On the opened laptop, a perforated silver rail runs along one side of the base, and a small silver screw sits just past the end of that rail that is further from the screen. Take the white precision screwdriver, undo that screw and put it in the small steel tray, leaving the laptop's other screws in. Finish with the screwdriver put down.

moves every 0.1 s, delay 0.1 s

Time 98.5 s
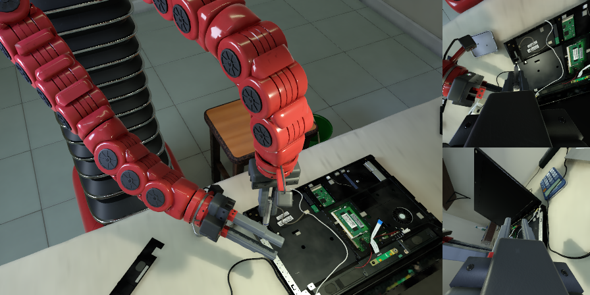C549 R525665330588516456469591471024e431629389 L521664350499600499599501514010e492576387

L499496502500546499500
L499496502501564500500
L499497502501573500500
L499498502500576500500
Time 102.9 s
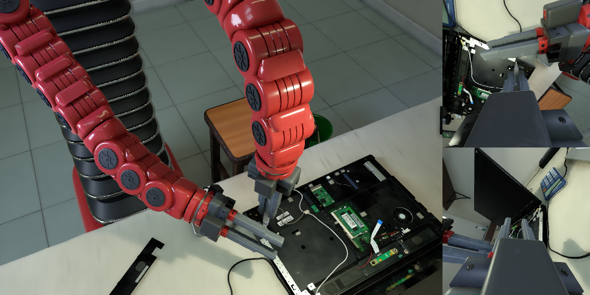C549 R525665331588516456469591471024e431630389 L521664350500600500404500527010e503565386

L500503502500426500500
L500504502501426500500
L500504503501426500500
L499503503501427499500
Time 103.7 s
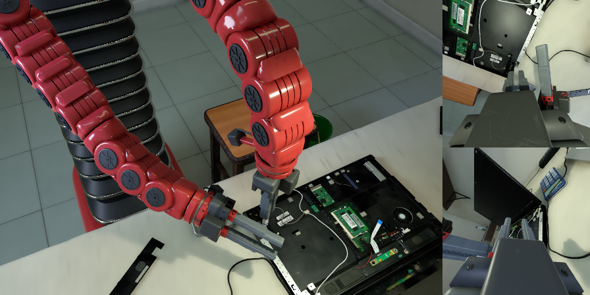C549 R525665330588516456469591471024e430630389 L521664350499600499462499408010e498567385

L500503503501426500500
L500503503500426500500
L500503503500426500500
L500503502501427500500
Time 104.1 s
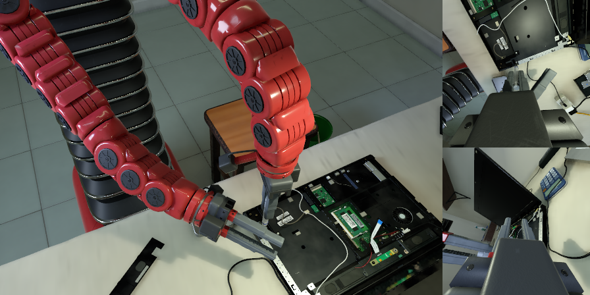C549 R525665330588516456469591471024e430630389 L521664350499600499538500407010e495572386

L500503502500427499500
L500502502501427499500
L500502502501426499500
L500502502500430500500
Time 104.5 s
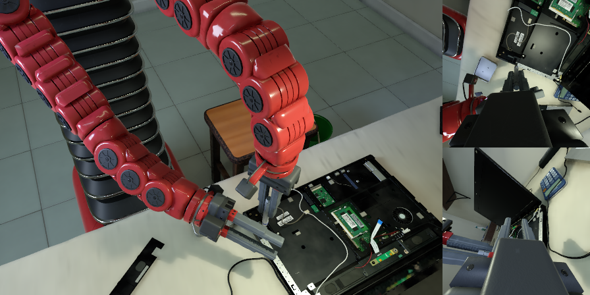C549 R525665330588516456469591471024e430630389 L521664350499600499592500460010e493576387

L499502502500448500500
L499502502500469500500
hold
hold
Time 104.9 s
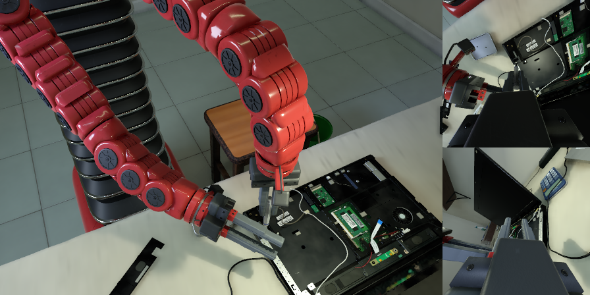C549 R525665330588516456469591471024e430630389 L521664350500600499599501512010e492576387

hold
hold
L499499502
L499496502501504500500
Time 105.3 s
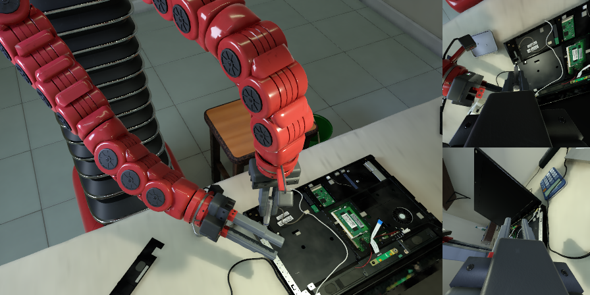C549 R525665330588516456469591471024e430630389 L521664350500600499599501515010e492576387

L499496502501523499500
L499496502500546499500
L498496502500564499500
L499497502500573500500
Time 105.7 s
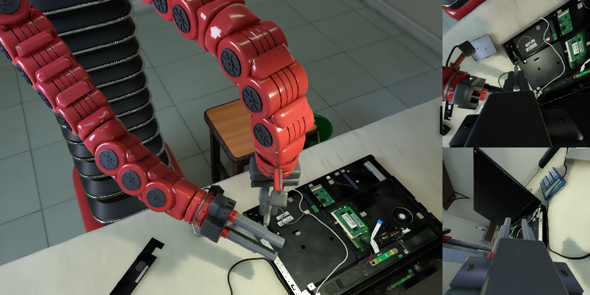C549 R525665330588516456469591471024e430630389 L521663350500600499599500488010e492575387

L499498502500577500500
L500499502500578500500e509491498
L499498501500579500500
L499497500500579500500
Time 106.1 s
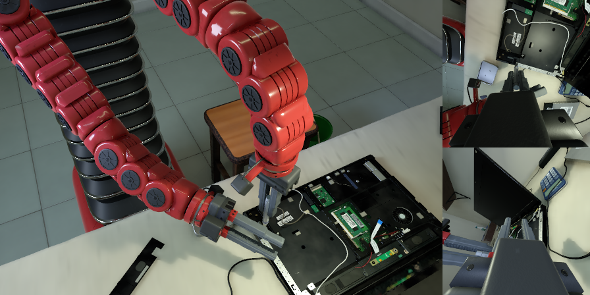C549 R525665330588516456469591471024e430630389 L521664351500600499560500420010e493572386

L499498501500579500500
L499498501500579500500
L500498501500578500500
L500497501500578500500
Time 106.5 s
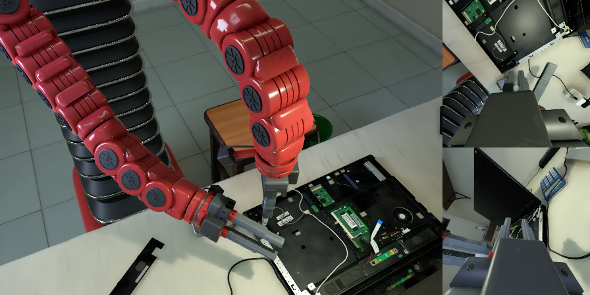C549 R525665330588516456469591471024e430630389 L521663350500600500481500402010e497566385

L499498502500578500500
L500498501500579500500
L499498501500579500500
L499498502500579500500
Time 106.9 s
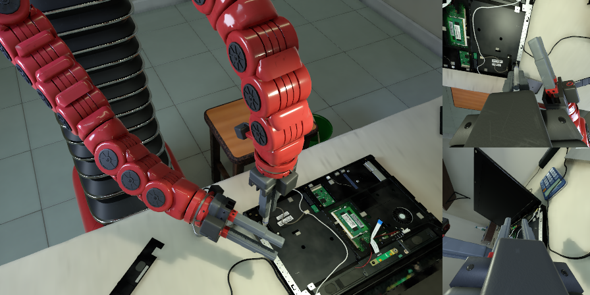C549 R525665330588516456469591471024e430630389 L521663350500600500414500448010e500564385

L500498501500578500500
L500498500500578500500
L500499500500578500500
L499499500500579500500
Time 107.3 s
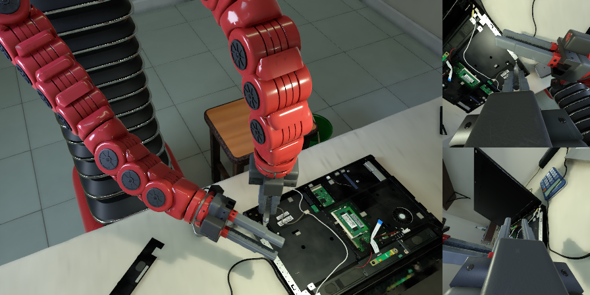C549 R525665330588516456469591471024e430630389 L521663350501600500404501529010e502563385

L499498500500579500500
L499498501500579500500
L499498501500578501500
L499499501500578501500
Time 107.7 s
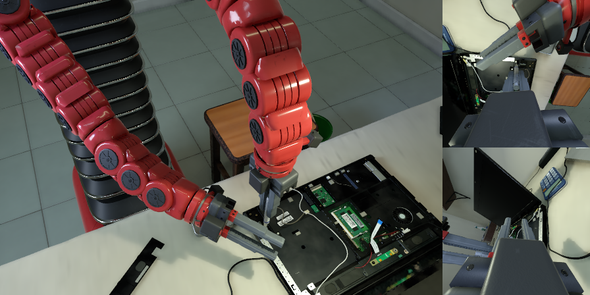C549 R525665330588516456469591471024e430630389 L521663350501600500457500590010e504564387

L499500501500579501500
L499500501499575500500
L498500500499556500500
hold
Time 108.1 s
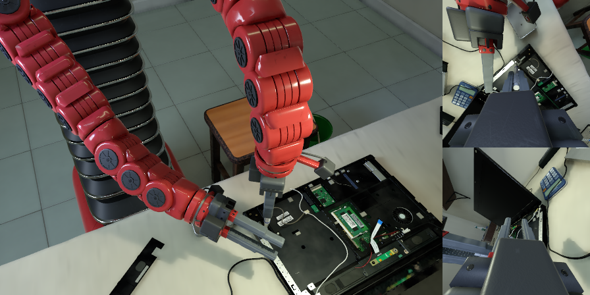C549 R525665330588516456469591471024e430630389 L521664350501600500543500590010e506568391

hold
hold
hold
hold
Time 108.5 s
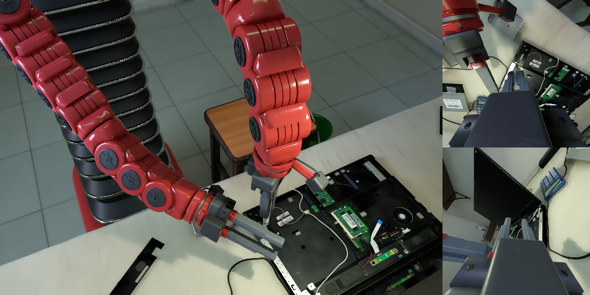C549 R525665330588516456469591471024e430630389 L521664350501600499554500584010e506569391

L499498501500497500500
L500500500500479500500
L500502500500458500500
L500504500500440500500
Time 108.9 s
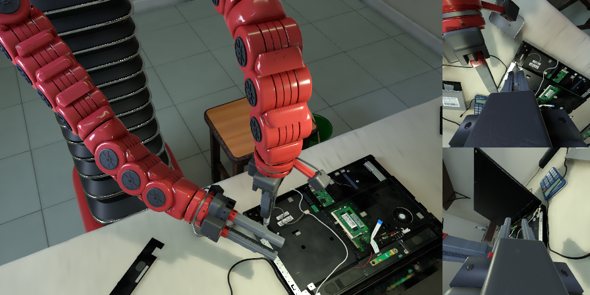C549 R525665330588516456469591471024e430630389 L521664350500600499532500595010e506568391

L499504500500432500500
L498505500500428500500
L498504501500427500500
L498504501500427500500
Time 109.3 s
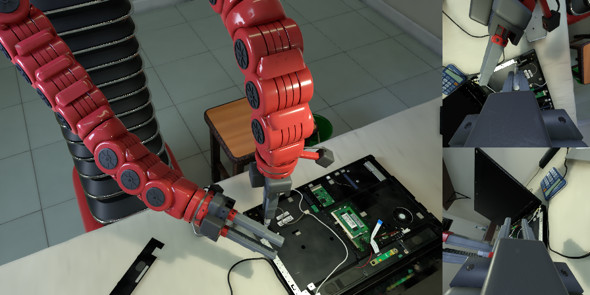C549 R525665331588516456469591471024e430630389 L521664350501600500467501595010e504566388

L499504501500427500500
L499504501500427500500
L499504501500426500500
L499504501500426500500
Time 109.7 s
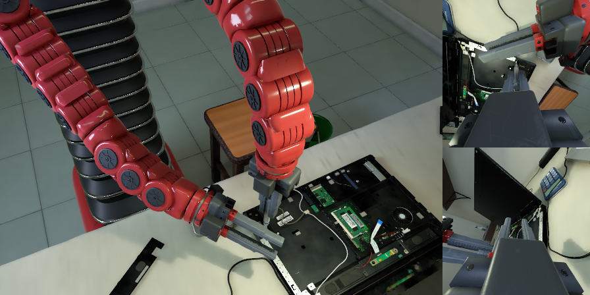C549 R525665331588516456469591471024e431630389 L521664350500600500411500545010e503565386

L499504501500426499500
L499504501500427499500
L499504501500427499500
L499504502499427499500
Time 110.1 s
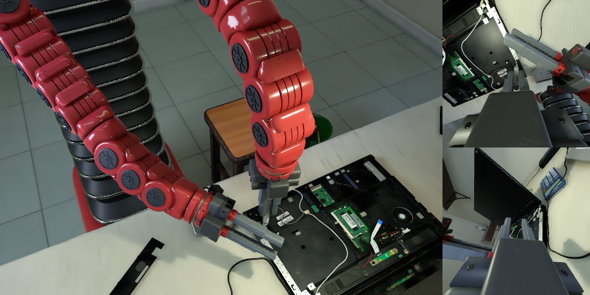C549 R525665330588516456469591471024e430630389 L521664350499600501408500461010e501566385

L499503502499426499500
L500503502500426499500
L500503502500426500500
L500504502500426500500
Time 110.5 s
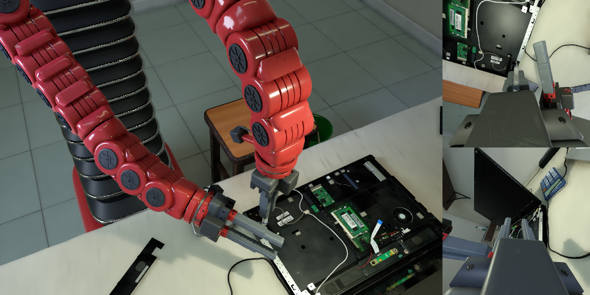C549 R525665330588516456469591471024e431630389 L521664350499600500454499411010e498567385

L500504502500427499500
L499503502500427499500
L500503502501427499500
L500503502501426500500
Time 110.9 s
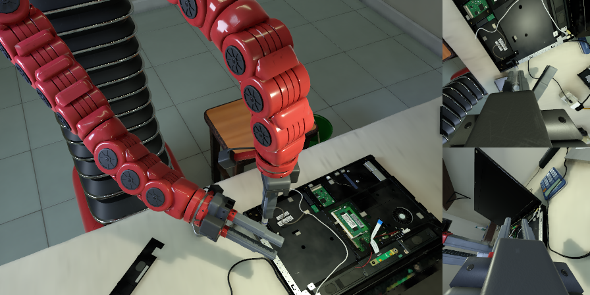C549 R525665330588516456469591471024e430630389 L521664350499600499529500404010e495572386

L500503502500426499500
L500503502500426499500
L500502501501427499500
L500502501501427500500
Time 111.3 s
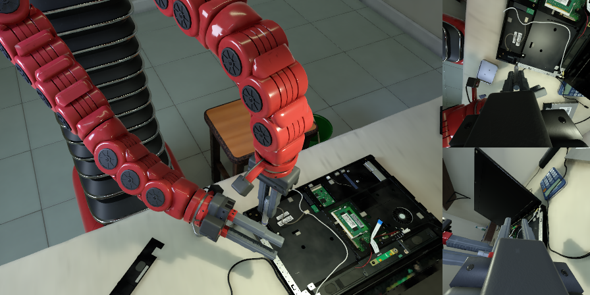C549 R525665330588516456469591471024e430630389 L521664350499600499588500452010e493575387

L500503502500430499500
L500503502500448499500
L500503502500469499500
hold
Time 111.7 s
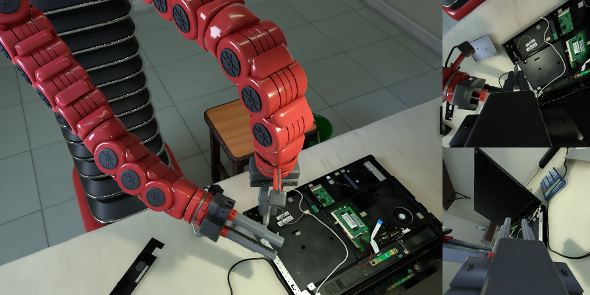C549 R525665330588516456469591471024e430630389 L521664350500600499599500513010e492576387

hold
hold
L499503502
hold
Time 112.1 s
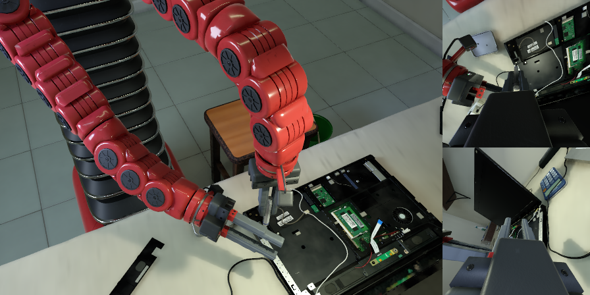C549 R525665330588516456469591471024e430630389 L521664350500600499599501516010e492576387

hold
L499499502
L499496502500504500500
L500496502500523500500
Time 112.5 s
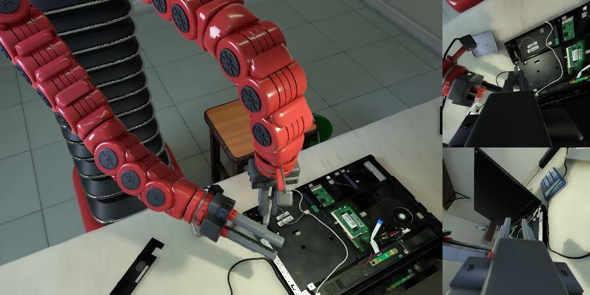C549 R525665330588516456469591471024e430630389 L521664350500600499599500514010e492576387

L500496502500546500500
L499497502500565499500
L499498502500574499500
L498498501500577499500
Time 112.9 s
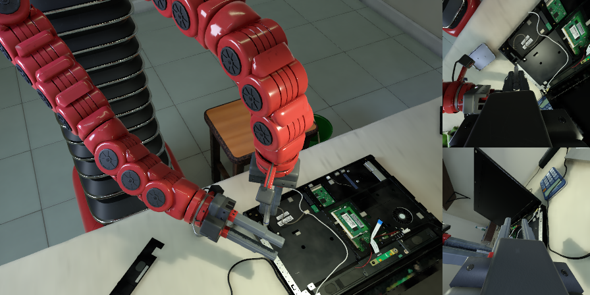C549 R525665330588516456469591471024e430630389 L521663350500600499592500460010e492574387

L500498501500578499500
L500497500500579500500
L499498501501579500500
L499498502501579500500
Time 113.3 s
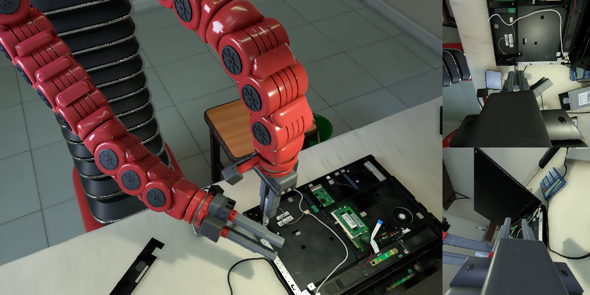C549 R525665330588516456469591471024e430630389 L521663350500600500532500405010e494570386

L500498501500578500500
L500497501500578500500
L499497501500579500500
L499498501500579500500
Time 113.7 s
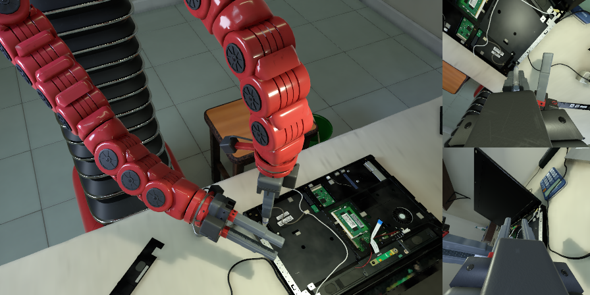C549 R525665330588516456469591471024e430630389 L521663350500600500452500412010e498565385

L500498500500579500500
L499498501500578500500
L499499501500578500500
L500498501500579500500
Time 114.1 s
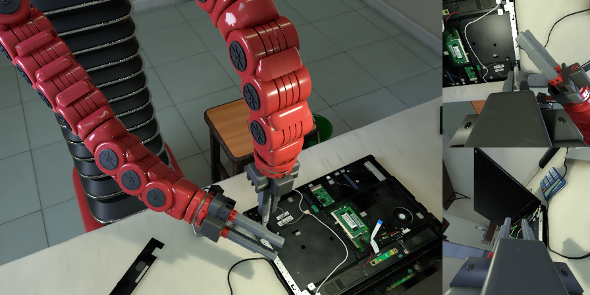C549 R525665330588516456469591471024e430630389 L521663350500600500403500477010e501563385

L500498501500579500500
L499499500500579500500
L499499500500579500500
L499499500500579500500
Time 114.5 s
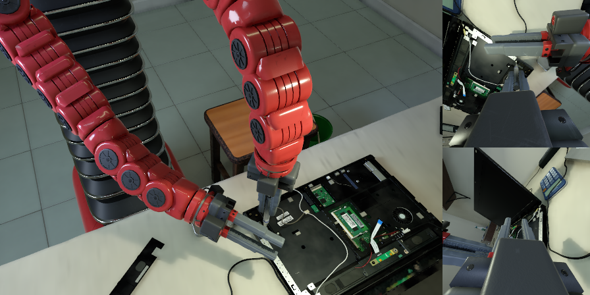C549 R525665330588516456469591471024e430630389 L521663350501600500418501557010e503563386

L499498500499579500500
L499498501499579500500
L499499501500578500500
L499500501500578500500
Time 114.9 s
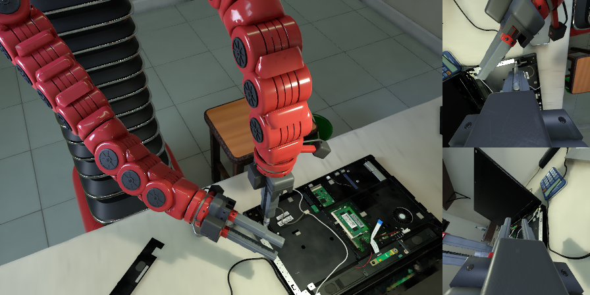C549 R525665330588516456469591471024e430630389 L521663350501600499488501599010e504564388

L498500501500575500500
L498500500500556501500
Le503511505
hold
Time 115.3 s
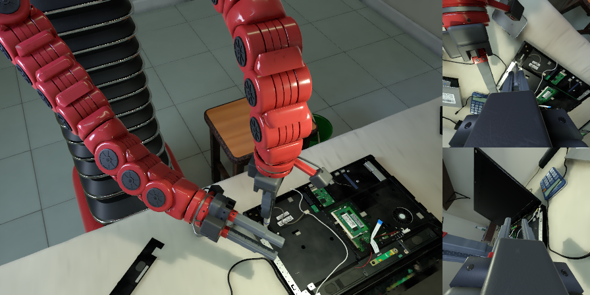C549 R525665330588516456469591471024e430630389 L521664350500600500551500586010e506569391

L500498501499505500500
hold
hold
L498498500500500500500
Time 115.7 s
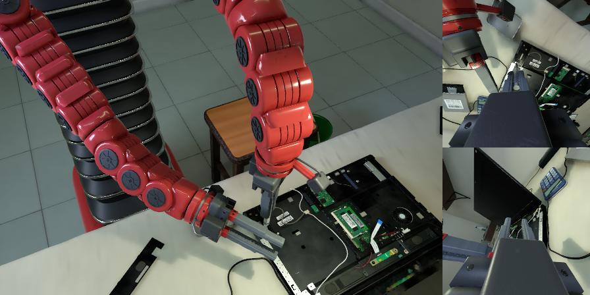C549 R525665330588516456469591471024e430630389 L521664350500600499555501584010e506568391

hold
hold
L499499501500497500500
L499500501500482500500
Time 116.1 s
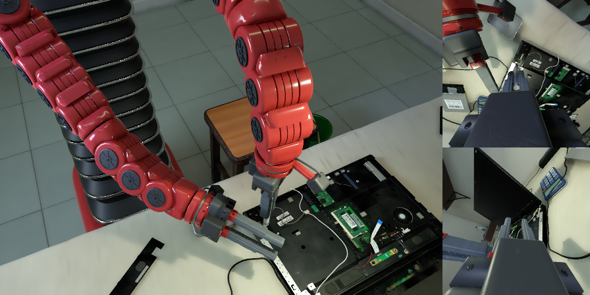C549 R525665330588516456469591471024e430630389 L521664350500600499554501584010e506568391

L499502501500465500500
L499503501500451500500
L499505501500444500500
L499505501500441500500
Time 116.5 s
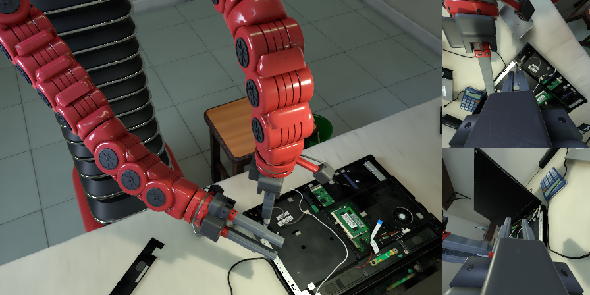C549 R525665331588516456469591471024e430630389 L521664350500600499515501599010e505567389

L499504501501440500500
L499504501501440500500
L499504501501440500500
L499504501500439500500
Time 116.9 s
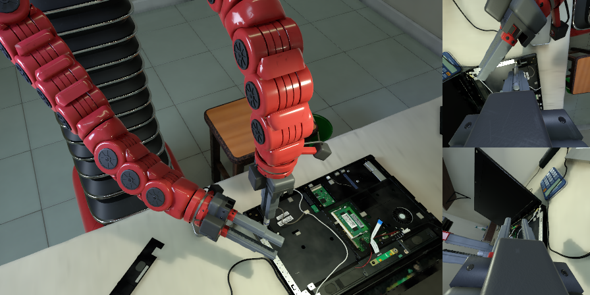C549 R525665331588516456469591471024e431630389 L521664350500600500447500585010e504565387

L499504502500442500500
L499504502500457500500
hold
L500504501500489500500
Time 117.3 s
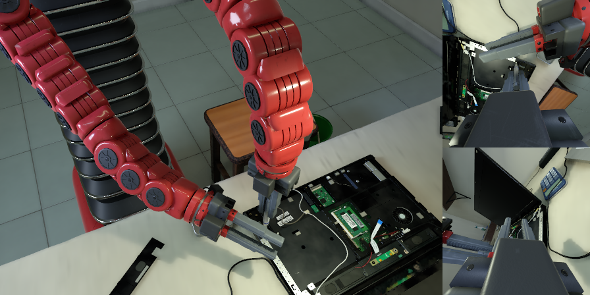C549 R525665331588516456469591471024e431630389 L521664350500600499416501555010e503564386

hold
hold
hold
L499504501500497499500
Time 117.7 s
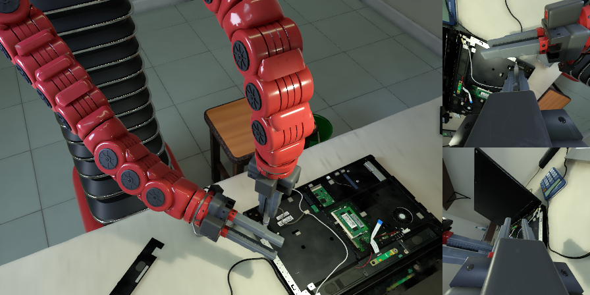C549 R525665331588516456469591471024e430630389 L521664350500600500414500552010e503565386

L499504501500481499500
L499503501500463499500
L499503501500448500500
L499504501499440500500
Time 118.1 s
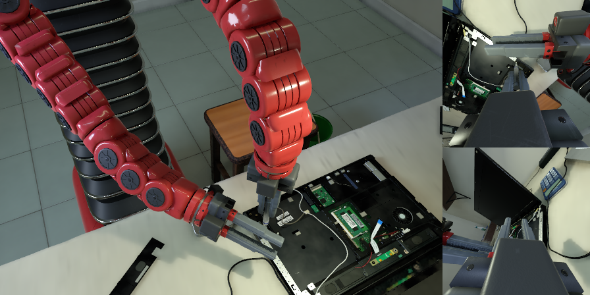C549 R525665330588516456469591471024e430630389 L521664350500600500403501525010e502564385

L499504501499437499500
L499503502499435499500
L500503501500435499500
L500503501500435500500
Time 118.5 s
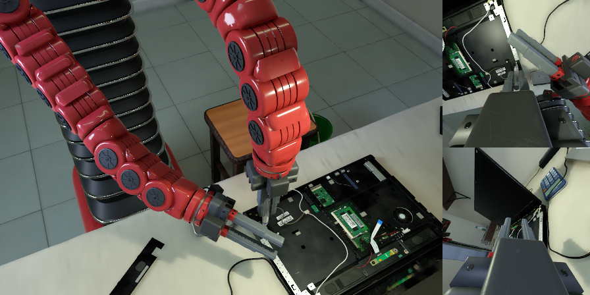C549 R525665331588516456469591471024e431630389 L521664350501600499409501459010e500564385

L500503501500435500500
L500503502499435499500
L500503502499435499500
L500503502500438499500
